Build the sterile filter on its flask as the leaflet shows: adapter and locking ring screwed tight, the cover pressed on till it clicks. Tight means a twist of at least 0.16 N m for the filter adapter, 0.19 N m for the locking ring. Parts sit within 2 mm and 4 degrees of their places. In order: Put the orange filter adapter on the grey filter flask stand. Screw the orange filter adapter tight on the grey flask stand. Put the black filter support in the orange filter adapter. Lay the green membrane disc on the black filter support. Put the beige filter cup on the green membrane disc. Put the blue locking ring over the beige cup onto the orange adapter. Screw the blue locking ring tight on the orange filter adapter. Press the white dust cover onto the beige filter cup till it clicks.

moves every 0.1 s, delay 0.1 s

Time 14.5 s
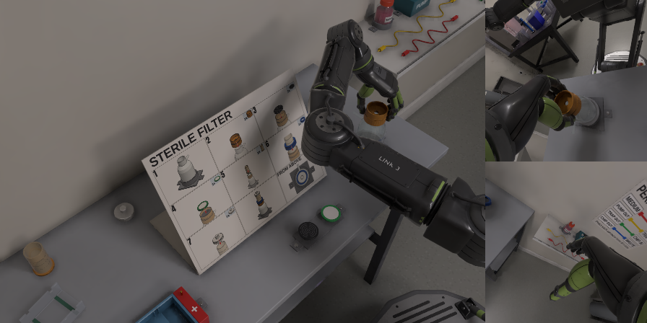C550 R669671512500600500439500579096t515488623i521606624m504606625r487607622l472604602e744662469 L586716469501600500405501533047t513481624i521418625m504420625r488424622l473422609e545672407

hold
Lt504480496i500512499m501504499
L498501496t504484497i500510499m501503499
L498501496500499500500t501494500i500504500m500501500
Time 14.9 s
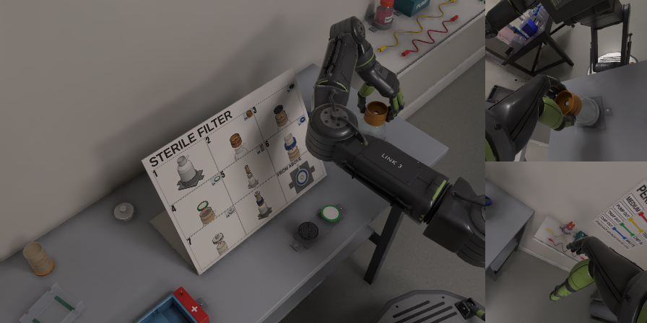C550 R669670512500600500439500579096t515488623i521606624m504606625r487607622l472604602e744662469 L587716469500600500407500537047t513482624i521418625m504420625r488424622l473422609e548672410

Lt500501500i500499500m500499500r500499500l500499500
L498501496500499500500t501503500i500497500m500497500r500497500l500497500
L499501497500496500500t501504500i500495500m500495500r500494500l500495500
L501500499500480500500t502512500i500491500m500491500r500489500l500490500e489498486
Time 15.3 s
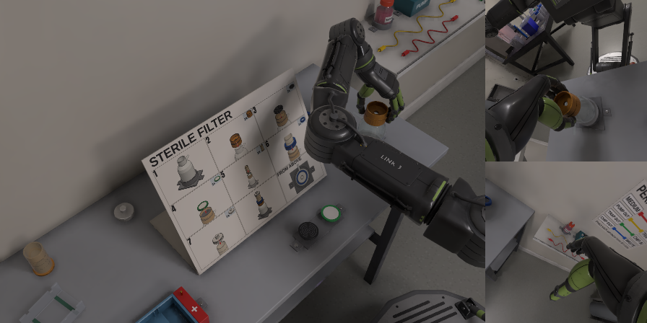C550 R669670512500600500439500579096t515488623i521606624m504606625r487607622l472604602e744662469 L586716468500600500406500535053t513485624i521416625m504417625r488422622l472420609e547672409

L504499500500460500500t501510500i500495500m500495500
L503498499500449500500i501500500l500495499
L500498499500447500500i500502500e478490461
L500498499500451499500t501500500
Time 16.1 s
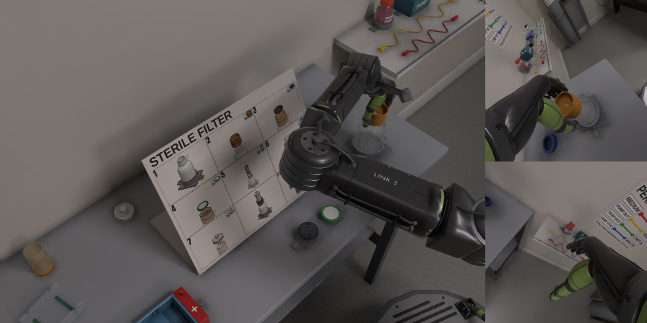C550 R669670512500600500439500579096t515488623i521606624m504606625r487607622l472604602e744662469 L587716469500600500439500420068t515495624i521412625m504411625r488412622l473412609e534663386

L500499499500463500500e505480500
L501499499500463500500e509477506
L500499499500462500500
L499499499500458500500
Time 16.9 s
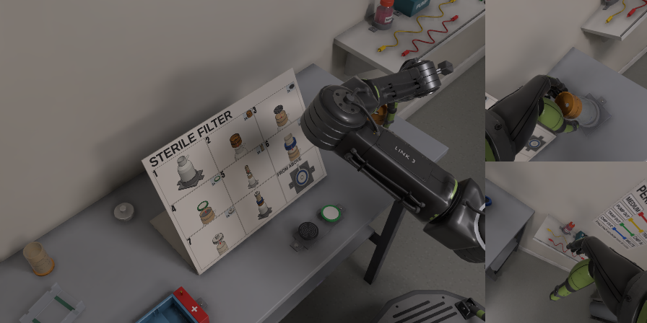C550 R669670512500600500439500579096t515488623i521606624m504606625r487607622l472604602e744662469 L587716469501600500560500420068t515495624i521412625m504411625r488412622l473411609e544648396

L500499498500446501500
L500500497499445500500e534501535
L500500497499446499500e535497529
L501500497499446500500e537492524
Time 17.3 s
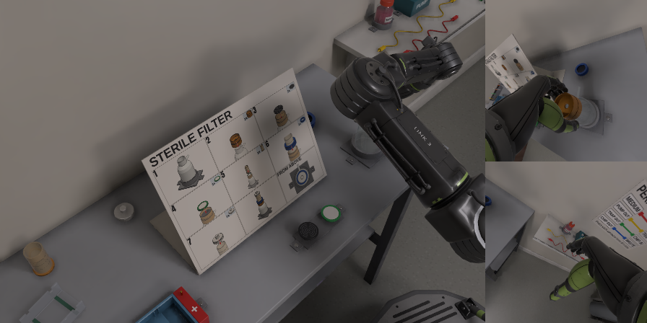C550 R669670512500600500439500579096t515488623i521606624m504606625r487607622l472604602e744662469 L586716468500600501599500490068t515495624i521412625m504411625r488412622l473411609e558646412

L501499498499446500500e533497521
L501498499500452500500t500497500i500501500m500501500r500502500l499500500
L500499498500463499500t500490500i500505500m500503500
L499500498500471499500t500497500i500502500m500501500e506508507
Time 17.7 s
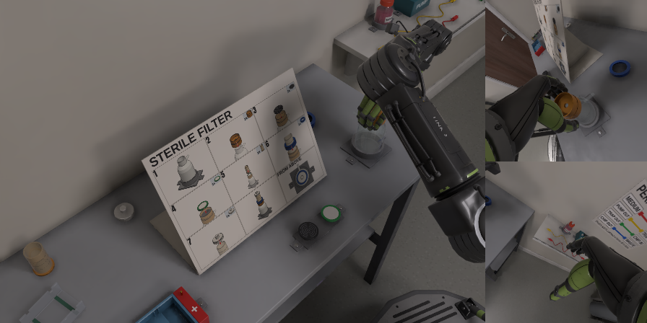C550 R669670512500600500439500579096t515488623i521606624m504606625r487607622l472604602e744662469 L587716468499600500579500561066t515493624i521412625m504412625r488413622l473413610e571645421

L500500497499474500500t500489500i500506500m500504500e519492506
L500500498499479500500t500501500m500505500r500505500l500501499e527481504
L500498499501488500500i500505500m500505500l500501499e519485501
Li500505500m500505500r500505500l500500499
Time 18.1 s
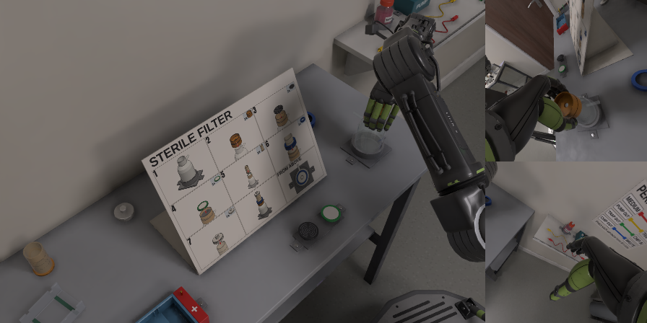C550 R669670512500600500439500579096t515488623i521606624m504606625r487607622l472604602e744662469 L587716468499600500553501585056t514489625i521419625m504417625r488416622l473416611e578643423

Li500505500m500505500r500505500l499497498
L498499499i500505500m500505500r500505500l499497498
L499499499500500500500i501500500m500505500r500505500l499495498
Lm500505500r500505500l499492498
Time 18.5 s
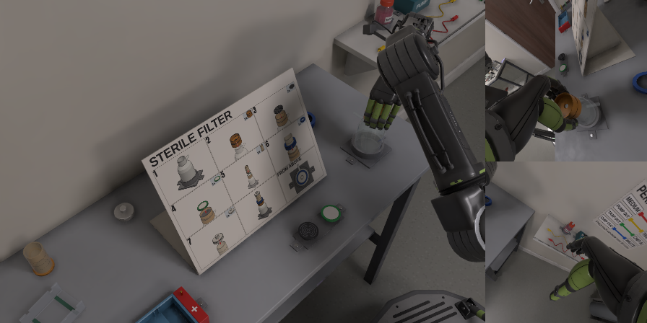C550 R669670512500600500439500579096t515488623i521606624m504606625r487607622l472604602e743662469 L587716468500600500552500585052t515490624i521423626m504423625r488422622l474418611e580641423

L500499499500509500500i500499500m500502500r500505500
L499500499500530500500t501490499i499506499m500502499r500504500
L498500499500547500500t501479497i499512498m501505498l500499500e490489489
L498499499500553500500t502468494i500517497m501508498e478493485
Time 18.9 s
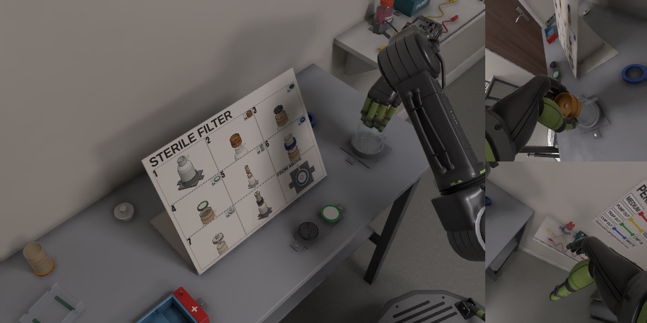C550 R669670512500600500439500579096t515488623i521606624m504606625r487607622l472604602e744662469 L587716468500600500575500566049t515489624i521424625m504425625r488428622l473410609e579639422

L498499500500554500500m501508498e472496482
L498499500500554500500t501467493i500518497m500511498r500503500l500501500
L498499500501553500500i499519496
L499499500501553500500l500501500e470494472
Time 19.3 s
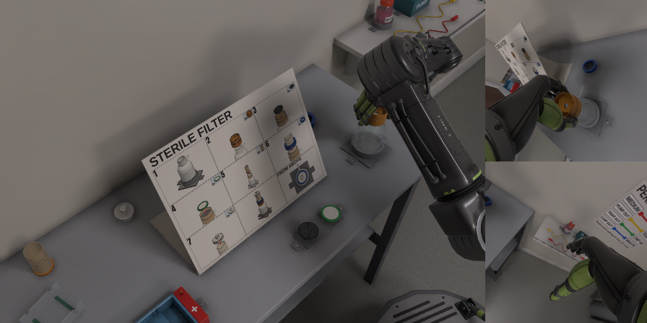C550 R669670512500600500439500579096t515488623i521606624m504606625r487607622l472604602e744662469 L587717468500600500599500489047t515487624i522425626m504425625r488430622l473412609e569636414

L500499500500553500500i499518496l500501500
L500499500500554500500e464505465
L500499500500553499500
L500499499500552499500m501510497l500501500e467514464
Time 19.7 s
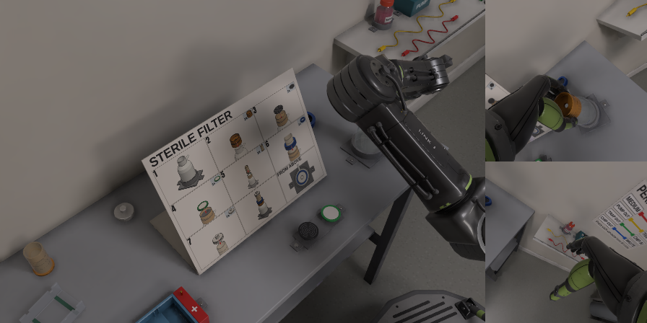C550 R669671512500600500439500579096t515488623i521606624m504606625r487607622l472604602e744662469 L587717469500600499559500420047t515487625i521424626m503426626r488432622l473413609e554636400

L501499499501549499500
L501499499501542500500
L501499499500536499500
L501498499500534499500
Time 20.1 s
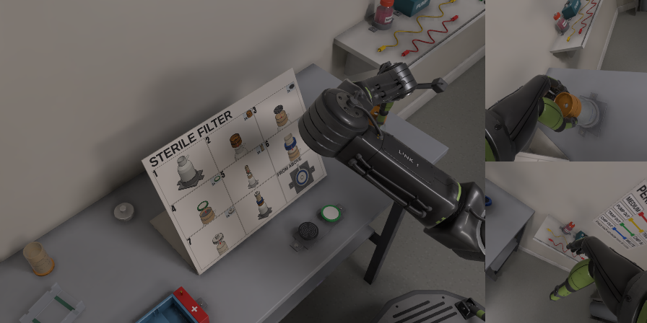C550 R669670512500600500439500579096t515488623i521606624m504606625r487607622l472604602e744662469 L587717469499600500494500400047t515487625i521424626m504425626r488432622l473414609e542642388

L501498499500534500500e485529495
L501498499501534500500e484541499
L501498499501534500500e488543503
L501498499500538500500e495543512
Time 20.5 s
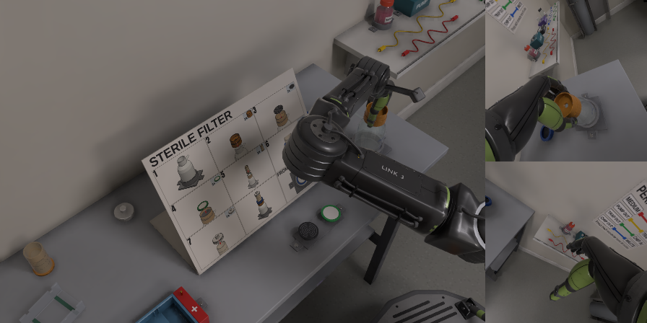C550 R668670512500600500439500579096t515488623i521606624m504606625r487607622l472604602e744662469 L587717469500600500446500416047t514487625i521424626m504425626r488432622l473414609e536655385

L501497499500542500500e501544520
L501497499501546500500
L500498498501551501500
L500498498501553501500
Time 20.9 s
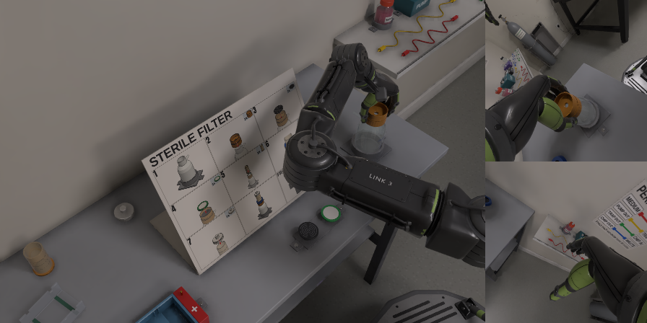C550 R669670512500600500439500579096t515488623i521606624m504606625r487607622l472604602e744662469 L587717468500600500406500467047t515486625i521424626m504425626r488432622l473414609e536672392

L500498499500554501500
L500498499500544500500t502482497i499511498m500506498l500501500e527493535
L500497499500521501500t500498500i500501500m500501500l500501500
L500497499500495502500t499502500i500498500m500498500r500498500l500498500
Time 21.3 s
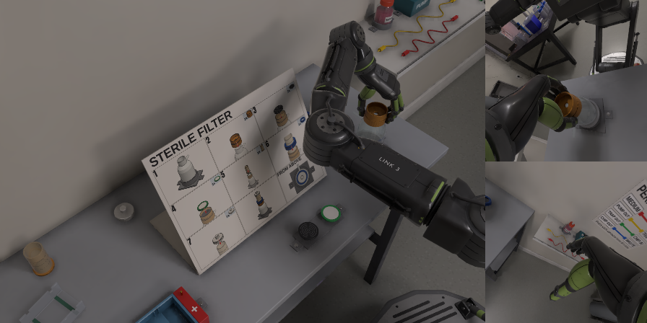C550 R669671512500600500439500579096t515488623i521606624m504606625r487607622l472604602e744662469 L588717468501600500406501535048t516487625i521423626m504425626r488432622l473415609e546674408

L499498499500469501500t498504500i500496500m500496500r500495500
L498499500500453500500t500507500i500491500m500490500r500486500l500494499
L499499499500447500500t501508500i500490500m500488500r500486500l500494498e475494460
L500499499501448500500t501504500m500492500r500487500
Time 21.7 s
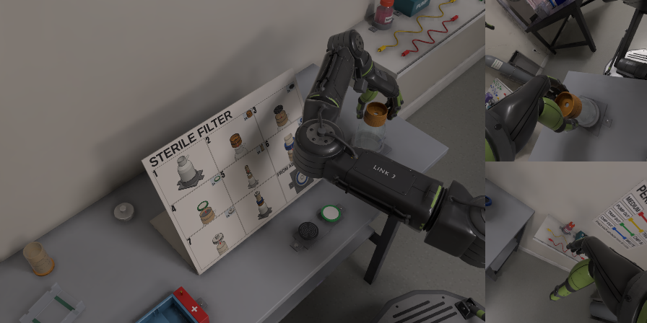C550 R669670511500600500439500579096t515488623i521606624m504606625r487607622l472604602e744662469 L587717469500600499401500486061t515493625i521416626m504417626r488422622l473409609e541673401

L500499499501452500500m500497499l500501500e486482468
L500500499501455499500t500499500r500496500l499500500
L500499499501459499500l499499500
L500499499500462500500t500499500i500501500e500481491
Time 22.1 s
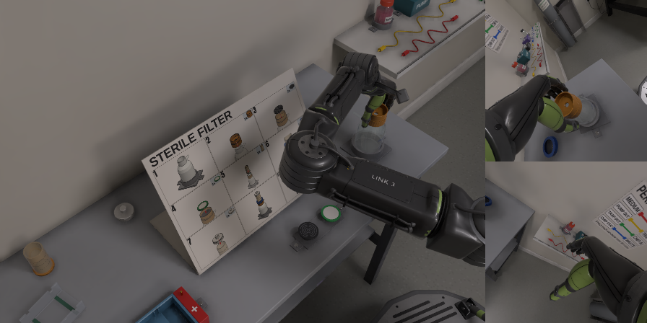C550 R669670512500600500439500579096t515488623i521606624m504606625r487607622l472604602e744662469 L587717469500600500435500424069t515495625i521411626m504412625r488412622l473412609e534666387

L500499500500463500500
L501500499500463500500e506478503
L500499499500463500500
L500498499501461500500
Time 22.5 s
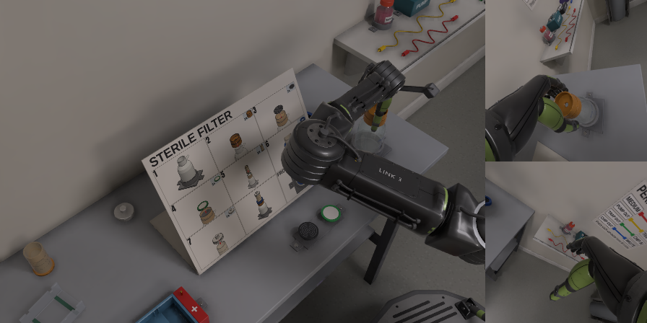C550 R669670512500600500439500579096t515488623i521606624m504606625r487607622l472604602e744662469 L587717468500600499486499401068t515495625i521412626m504412625r488412622l472410609e535657385

L500499499500456500500
L499499499500450500500e522487534
L500500499500448500500
L500499499500447500500e532490540
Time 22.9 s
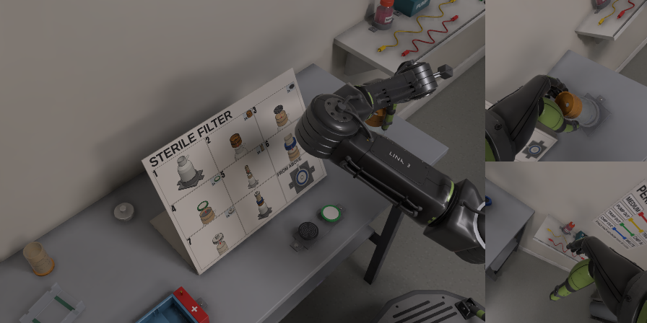C550 R669670512500600500439500579096t515488623i521606624m504606625r487607622l472604602e744662469 L586717468500600500553500415068t515495625i521412626m504412625r488412622l472410609e542652395

L500499499500446500500
L500499498499445500500e535499537
L501501497498446500500e538491531
L501501497499446500500e541483525
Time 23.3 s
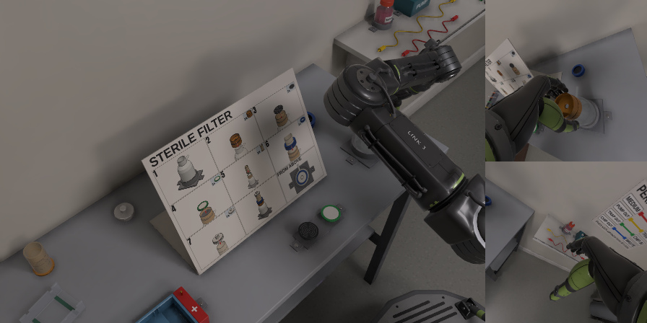C550 R669670512500600500439500579096t515488623i521606624m504606625r487607622l472604602e744662469 L587717468500600500598500481068t515495625i521412626m504412625r488412622l472410609e556649411

L501499498500446500500e538486520
L500498498500448500500t500497500i500502500m500503501r500502500l500502500
L500498498500458499500t500493500i500503500m500502500
L500500498499470499500t500498500i500502500m500502500
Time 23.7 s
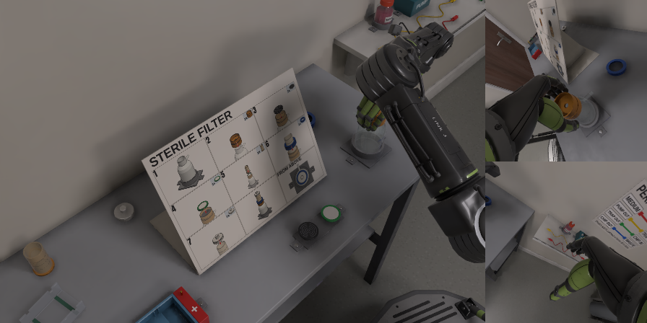C550 R669670512500600500439500579096t515488623i521606624m504606625r487607622l472604602e744662469 L587717468499600500582500557065t515493625i521413626m504413626r488412622l473411609e571645420

L500500498499475500500t500492500i500504500m500503500e512501507
L501500498499476500500t500499500i500501500r500502500l500502500e526482504
L500498499501483500500t500502500i500504500m500505500r500505500l500506500e525480502
L499498499501492500500i500504500m500505500l500506500
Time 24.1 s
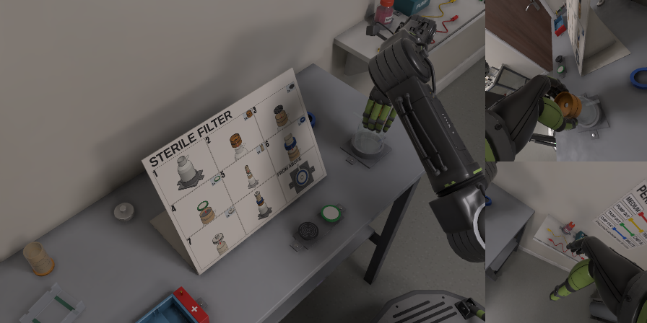C550 R669670512500600500439500579096t515488623i521606624m504606625r487607622l472604602e744662469 L587717468500600499555501584058t515489625i521416626m504417625r488414622l472413609e577644423

Li500504500m500505500r500505500l500506500
Li500505500m500505500r500505500l500506500
Li500505500m500505500r500505500l500506500
Li500506500m500505500r500505500l500506500
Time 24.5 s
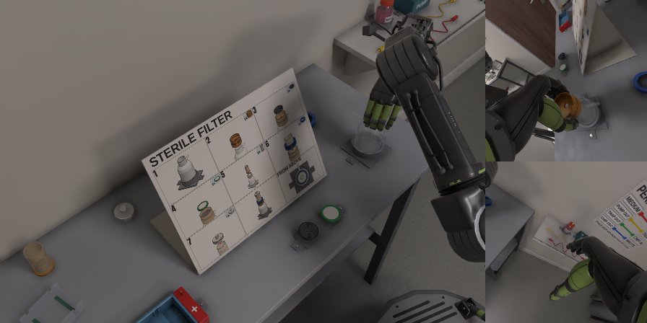C550 R669670512500600500439500579096t515488623i521606624m504606625r487607622l472604602e743662469 L587717468500600500551500586054t515492625i521422626m504423625r488421622l472422609e579642423

Lt500499500i500502500m500501500r500507500
Lt500489499i500506499m500502499
Lt501478497i499511497m500505498
L500499500500501500500t502469494i499517496m501509497
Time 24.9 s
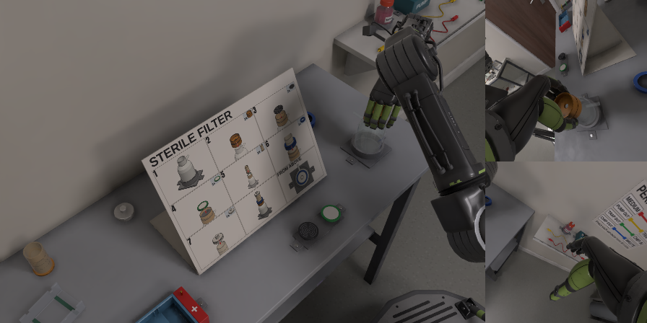C550 R669670512500600500439500579096t515488623i521606624m504606625r487607622l472604602e744662469 L587717468500600500551500586049t515488624i522424626m504424625r488429622l472427609e579642423

L499499499500515500500e503492497
L498499498500536500500t502469493i499521495m501513497r500504500l500504500
L498499498500547500500e487490488
L498499499500549500500e474499486
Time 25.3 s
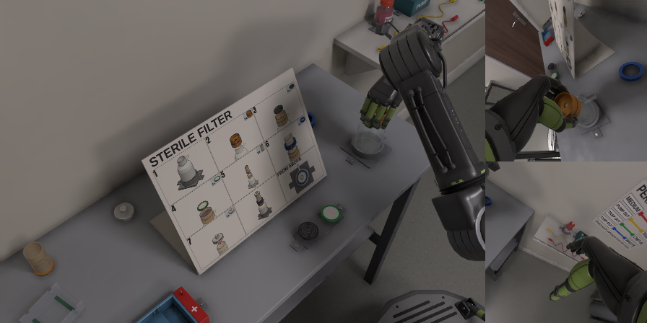C550 R669670512500600500439500579096t515488623i521606624m504606625r487607622l472604602e744662469 L587717468500600499578501562047t515487624i521424625m504425625r488431622l472429609e580639422

L498499500500549500500e469504485
L499499500501549500500
L499499500501548500500
L500499500500548500500
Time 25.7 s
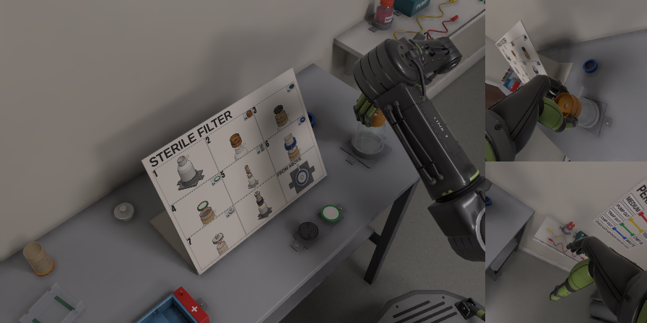C550 R669670512500600500439500579096t515488623i521606624m504606625r487607622l472604602e743662469 L587717468500600500600500491047t516487624i521425625m504426625r488433622l472431609e568638414

L500499500500549500500
L500499500500548500500
L500499499500548500500e467507467
L501499499500548499500
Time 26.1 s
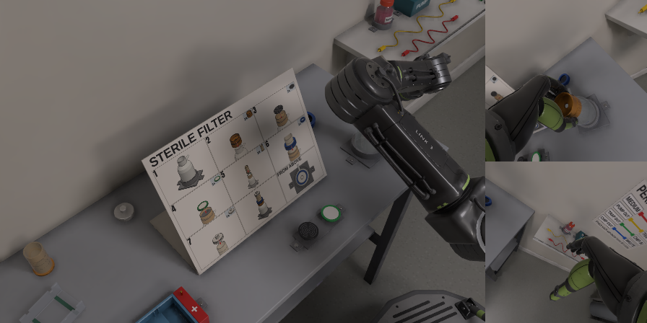C550 R669670512500600500439500579096t515488623i521606624m504606625r487607622l472604602e744662469 L587717469500600499567500426047t516487624i521425625m504426625r488433622l472431609e554639403

L501499499500547499500e472513468
L501499499501544500500
L501498499501541500500
L501498499500536499500e488511485
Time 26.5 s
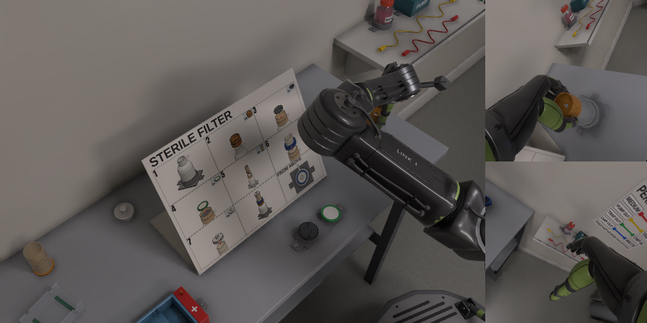C550 R669670512500600500439500579096t515488623i521606624m504606625r487607622l472604602e744662469 L587717469499600500504500400047t516487624i521425625m504426625r488433622l472431609e542644389

L501498499500533499500
L501498499500533500500e489525497
L501498499500534500500e487539501
L501498499500535499500e490543505
